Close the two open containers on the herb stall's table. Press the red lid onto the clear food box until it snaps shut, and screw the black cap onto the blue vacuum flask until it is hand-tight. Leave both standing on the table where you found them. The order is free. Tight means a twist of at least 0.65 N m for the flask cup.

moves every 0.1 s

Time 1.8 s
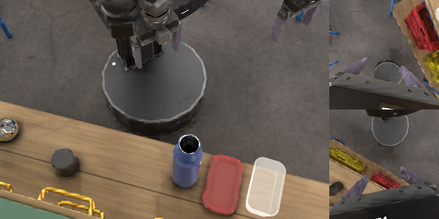C562 R489707405500600500587500550110e428627463 L589707430500600500413500450110e552633506

R500499501500500500490 L500499501500500500496
R497500499500498500500 L498501498499501500500
R493502495500496500500 L495503493497502500500
R485505488500492500500 L489507483493505501500
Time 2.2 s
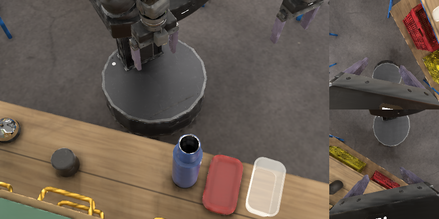C562 R487707403500600500584500554101e428627463 L588708427500600497412498452106e552633506

R477507480500487500500 L483511472489508502500
R469510473500482500500 L479514463486510502500
R464512469499479500500 L475517457483511502500
R461513467499477500500 L474518454481512502500
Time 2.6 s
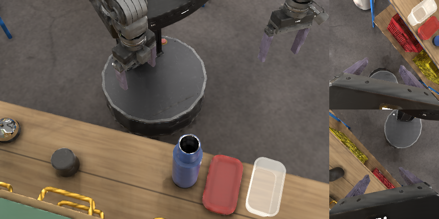C562 R473712390500600500565500576100e427628461 L578715410495597476406487468106e552633505

R461513467500477500500 L473517453480512501500
R462513467500477500500 L473517453479512501500
R462513466499477500500 L473517453478511500500
R461513466499477500500 L474516453477511499500
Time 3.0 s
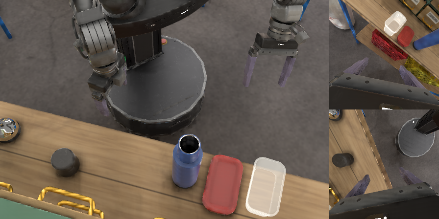C562 R456719375501600501535499594100e428631454 L567723388488585449402480491106e555636501

R461512467499477500500 L473516453476511499500
R462513467499477500500 L473516453477510498500
R462513467499477501500 L474516454477509497500
R462513467499477501500 L474516455478509496500
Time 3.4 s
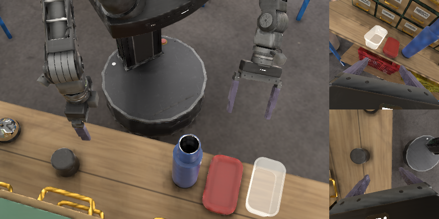C562 R439725360500600501500499600100e429637443 L555731367481565427402485512106e564645494

R463512467499477500500 L475515455478508495500
R465511469499478500500 L476512458479507495500
R469510473499480500500 L479510463481505496500
R477508480499485500500 L485506472485504497500
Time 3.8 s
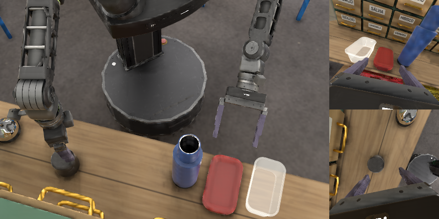C562 R424730346500600501469499595100e427648430 L545737350477545414403497524106e577668484

R485505487499491500500 L491504483490503499500
R493501494498496500500 L496501492494501500500
R498499499
L500499501499500500500
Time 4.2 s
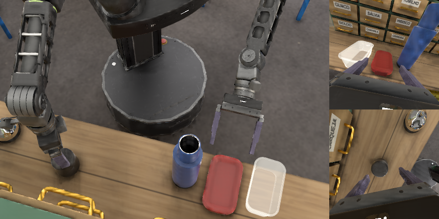C562 R421731343500600500463500593100e426652427 L543738346476539411403500526106e580679482

R500499501500500500500
hold
hold
hold
R501498502
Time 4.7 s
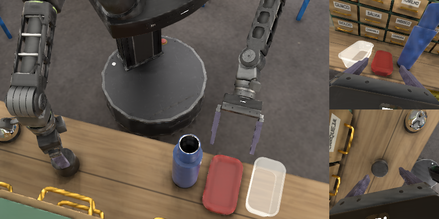C562 R421731343501600500463500593100e426652427 L543738346476539411403500526106e580679482

R501497503 L501498503
R501497502
hold
hold
hold
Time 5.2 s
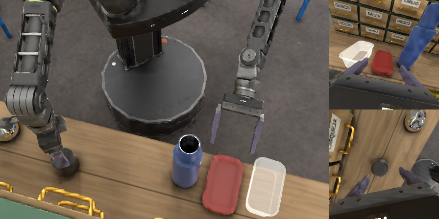C562 R421731343501600500463500593100e426652427 L543738346476539411403500526106e580679483

L499501498
L498504495
L497510489
L496514484
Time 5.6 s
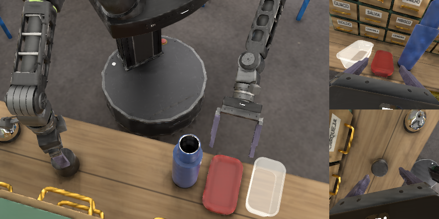C562 R421731343501600500463500593100e426652427 L543741343476539411403500526106e578682480

L495515482
L495515482
L495514484
L495513485
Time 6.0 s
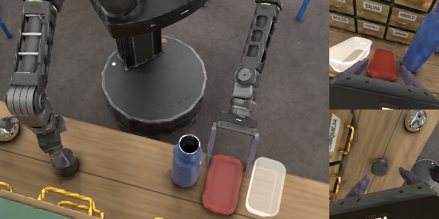C562 R421731343501600500463500593100e426652428 L540748335476539411403500526106e572690473

L497509488
L497506491
L499504494
L499502497
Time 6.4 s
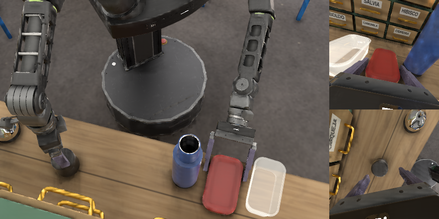C562 R421731343501600500463500593100e426652428 L539752330476539411403500526106e567695469

hold
L500499501
L500499501500500500493
hold
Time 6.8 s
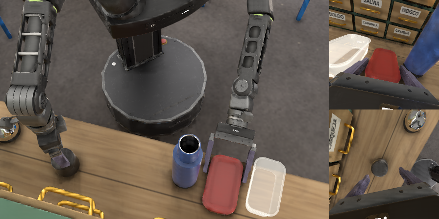C562 R421731343501600500463500593100e426652428 L539752329476539411403500526106e567696469

hold
hold
hold
L501498502500500500493
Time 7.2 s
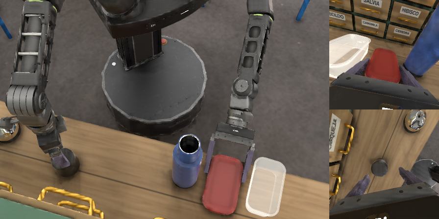C562 R421731343501600500463500593100e426652428 L539752329476539411403500526098e567696469

hold
L500499501
L500499501
L500499501499500500493
hold
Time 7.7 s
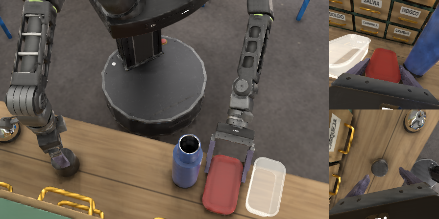C562 R421731343501600500463500593100e426652428 L539752329476539411403500526098e567696469

hold
L501495503
L501489504
L502480506
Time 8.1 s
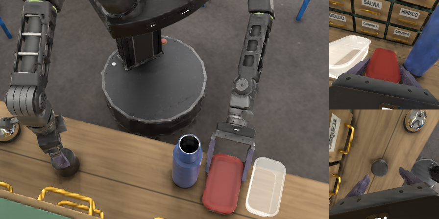C562 R421731343501600500463500593100e426652428 L539750330476539411403500526097e567694469

L502473508
L503467509
L505465509
L513467505500499502500
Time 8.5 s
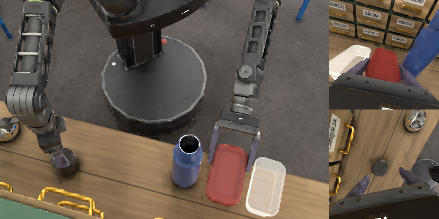C562 R421731343501600500463500593100e426652428 L541737333476539411403500526097e570682473

L523474501499499504500
L534482495497498505500
L543489491497498506500
L545495489497498507500
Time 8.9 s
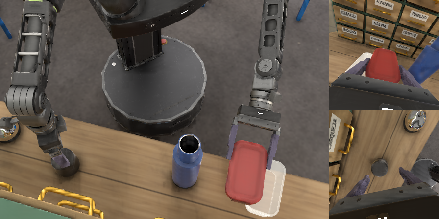C562 R421731343501600500463500593100e426652427 L554729331476535409403494523097e573684475

L542499490496497507500
L533502493497497505500
L523504495498498503500
L513504498
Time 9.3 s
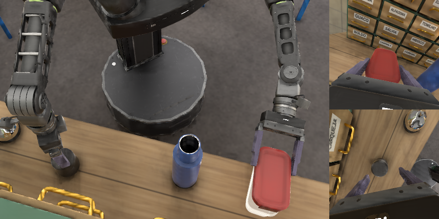C562 R421731343501600500463500593100e426652428 L569730327476530408403487521097e573695472

L505503501
hold
hold
hold
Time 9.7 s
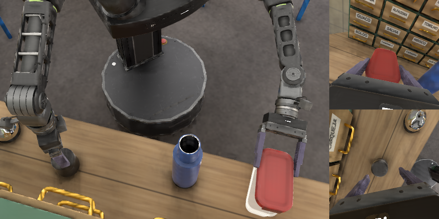C562 R421731343501600500463500593100e426652428 L570731326477530407403487520097e572696472

L499502501498500501500
L499506500
L500509500497499501500
L499510501
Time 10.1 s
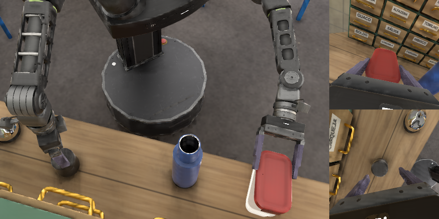C562 R421731343501600500463500593100e426652428 L570734326477526406403486520097e573700472

L499509502498500500500
L499506501498500500500
L496504500
L493501499
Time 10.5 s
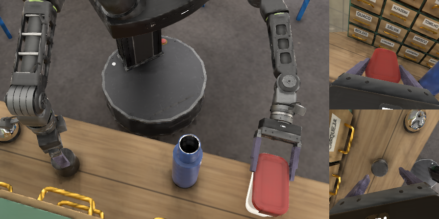C562 R421731343501600500463500593100e426652428 L569737325477525406403487520097e572704472

L492499498
L492499499501500500500
L493500500502500500500
L493499500502500500500
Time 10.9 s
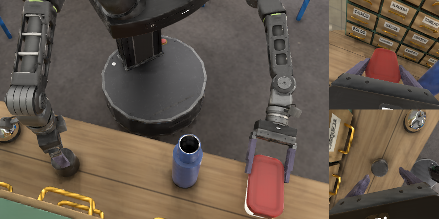C562 R421731343501600500463500593100e426652428 L565738324477527406403486520097e570703471

L494499501503500499500
L495500501503500499500
L496501501504500499500
L498502501504500497500
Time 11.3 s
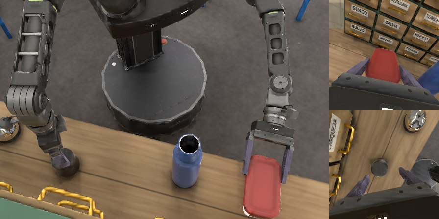C562 R421731343501600500463500593100e426652428 L563738324478532408403487519097e568700469

L498502502503500495500
L498501502500500493500
L497502503499500492500
L497502503498500493500
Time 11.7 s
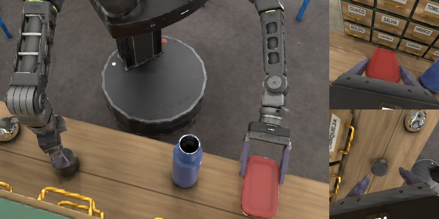C562 R421731343501600500463500593100e426652428 L562739324481534408402498519097e568697469

L498501502499500496500
L499502502
L499502502
L499503502501500499500
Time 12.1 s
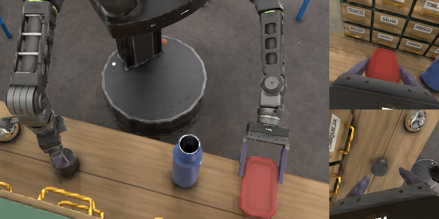C562 R421731343501600500463500593100e426652428 L562740324482534408402500519097e568697469

L500505502502500499500
L500507502
L500508502503501499500
L500509502
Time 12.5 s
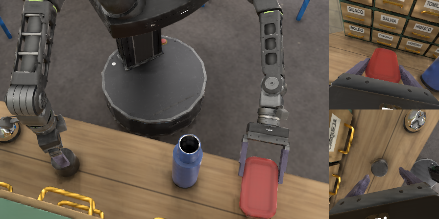C562 R421731344501600500463500593100e426652427 L562741324482535408402500519098e567698469

L499509502503500499500
R501499501
hold
hold
L499504502501500500500
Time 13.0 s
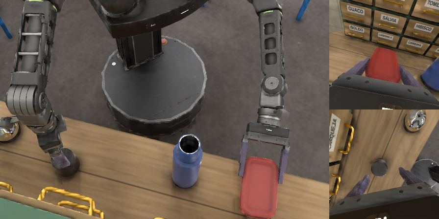C562 R421731344501600500463500593100e426652427 L562741324482536408402500519097e567697469

L499501502500500500514
L499500501
hold
hold
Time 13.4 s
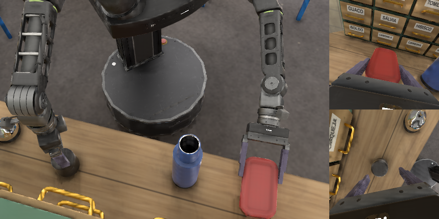C562 R421731343501600500463500593100e426652427 L562741324482536408402500519099e567697469

hold
hold
L501497503
L501495505
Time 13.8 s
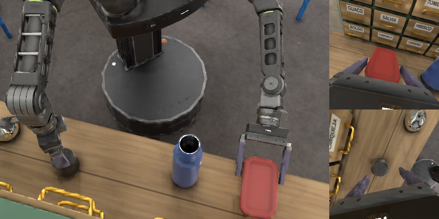C562 R421731343501600500463500593100e426652428 L562741324482536408402500519110e567697469

L501491507
L501484512
L501478518
L497476525
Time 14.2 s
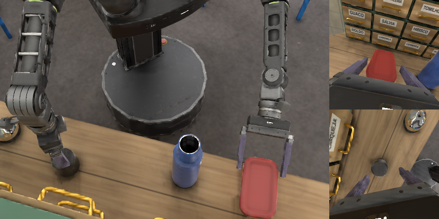C562 R421731343501600500463500593100e426652428 L562735329482536408402500519110e573689473

L489476531500499500493
L480480536499499500500
L473484539499499500500
L467486537499498500500e506473520
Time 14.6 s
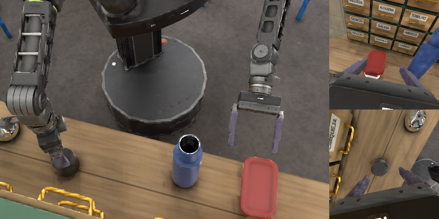C562 R421731343501600500463500593100e426652427 L554726344484535407401501517105e580673485

L462486533499498501497e500476514
L458486526499498501500e492478506
L454485519498498500500e485481499
L451485510498497500500e479485491
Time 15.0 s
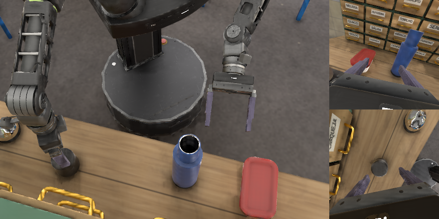C562 R421731343501600500463500593100e426652427 L536720355488532406401500513102e577663489

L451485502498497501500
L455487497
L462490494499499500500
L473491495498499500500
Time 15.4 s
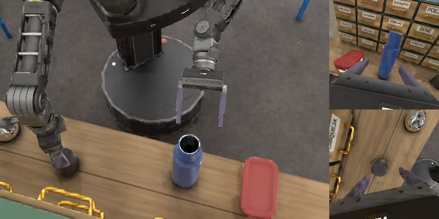C562 R421731343501600500463500593100e426652427 L516715353491530405400500510102e566659482

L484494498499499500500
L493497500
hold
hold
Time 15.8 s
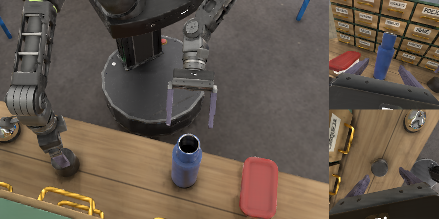C562 R421731343501600500463500593100e426652428 L512714352491530405400500509102e563659480

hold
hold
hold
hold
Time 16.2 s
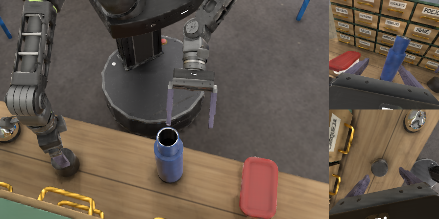C562 R421731343501600500463500593100e426652428 L512714352491530405400500509102e563659480

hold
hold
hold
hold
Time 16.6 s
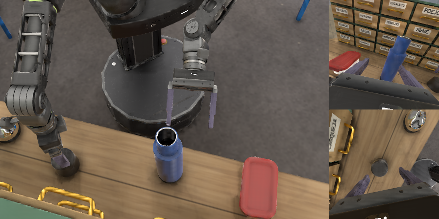C562 R421731343501600500463500593100e426652428 L512714352491530405400500509102e563659480

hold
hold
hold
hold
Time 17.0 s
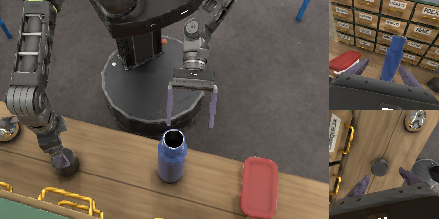C562 R421731343501600500463500593100e426652428 L512714352491530405400500509102e563659480

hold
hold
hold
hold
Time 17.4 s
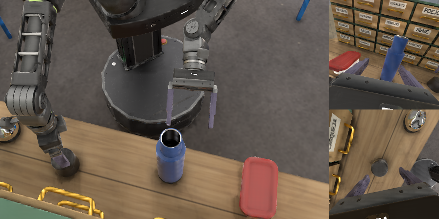C562 R421731343501600500463500593100e426652428 L512714352491530405400500509102e563659480

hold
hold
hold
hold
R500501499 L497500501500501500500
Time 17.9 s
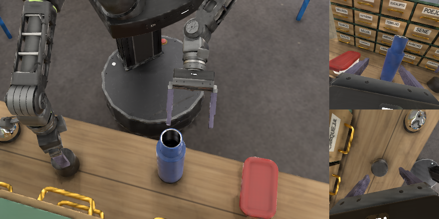C562 R421731343501600500463500593100e426652428 L512714352491530405400500509102e563659480

R500504496 L493500500500503500500
R499509493 L487502497499505500500
R499513492 L482504494499506500500
R499518493 L481506489500506500500
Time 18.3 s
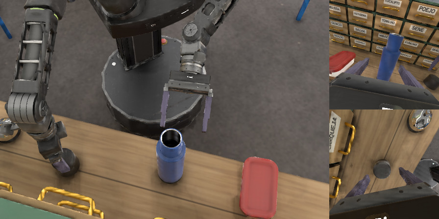C562 R421735340501600500463500593100e427656424 L506715350485529405401500516102e562661478

R499520496 L484505484500505500500e493516486
R500522498 L488506480500503500500
R501522500 L492507476
R500520501 L494508474
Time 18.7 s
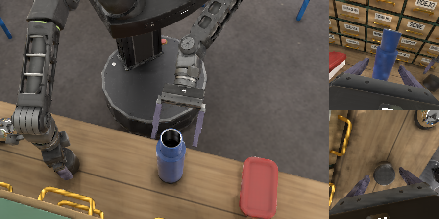C562 R421745338501600500463500593100e427660421 L500719341481530406402500520102e557668471

R500516502 L495507474
R500511502 L495506477
R500506501 L495505481
R501502502 L497503487
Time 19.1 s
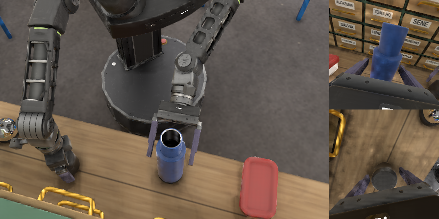C562 R421751338501600500463500593100e426661421 L498722330481530406402500520102e548675465

L499501493
L500500498
hold
R500499501
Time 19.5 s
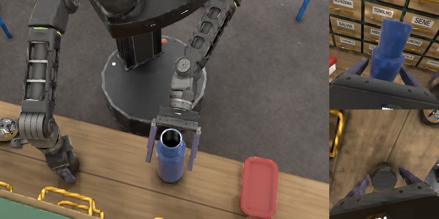C562 R421751339501600500463500593100e426661421 L498723327481529406402500520102e546676464

R500499501500500501496 L501498501500501500496
hold
L501499502
R500499502500500500496
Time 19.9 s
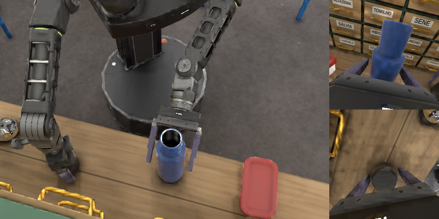C562 R421751339500600500463500593096e427661421 L498723327480530407402501521102e546676464

hold
R501499501500500500496 L500499501500500501496
R501498501
R500498502500500500496 L500499502499500500496
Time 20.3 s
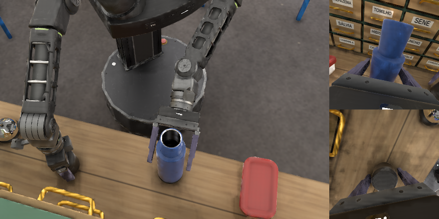C562 R421751338500600500463499593089e427662420 L498723327480530407402500521094e546677464

hold
R500499501499500500496 L501499502500500500496
R501499501
R501499502500500500496 L501498501500500500496
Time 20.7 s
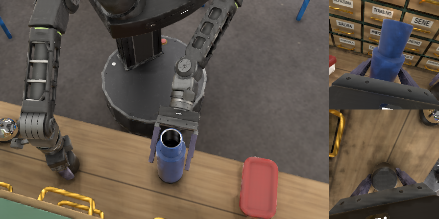C562 R421751339500600500463500593081e427661421 L498723327480529407402500521086e546677464

hold
R500499501500500500496 L500499502500500500496
L500499502
R500498501500500500496 L500499501500500500496
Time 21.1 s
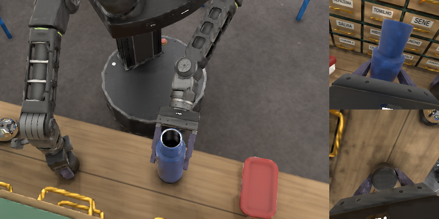C562 R421751339500600500463500593073e427661421 L498723327480529407402500521078e546677464

hold
L501499502500500500496
R501499502
hold
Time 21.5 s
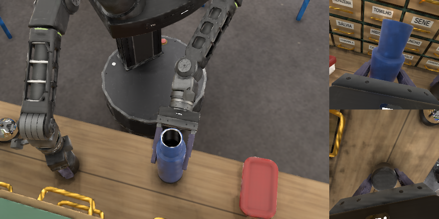C562 R421751339500600500463500593072e427661421 L498723327480530407402500521073e546677464

hold
hold
R500495501500498500500 L500497502
R500490501500497500500 L501495502
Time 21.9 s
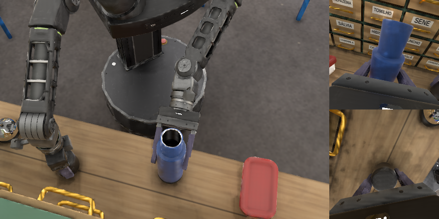C562 R421750338500600501461500592072e427661421 L498723327480530407402500521073e546676464

R500482502500494500500 L501488504
R501475502499491500500 L502481508499501500500
R503470503500489500500 L503478517499505500500
R506468505500486500500 L505479525500510500500
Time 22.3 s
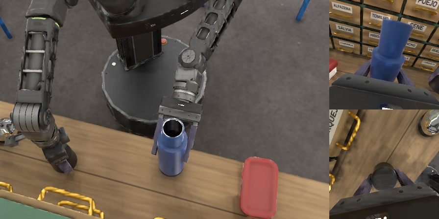C562 R421739339500600500448500586072e427658423 L498716332475529408404500526073e550671467

R515472511500483500500 L507485532500516500500
R524476517500480500500 L507491539500521500500
R536480523500477500500 L508495544500523500500
R542484527500476500500 L507497546500525500500
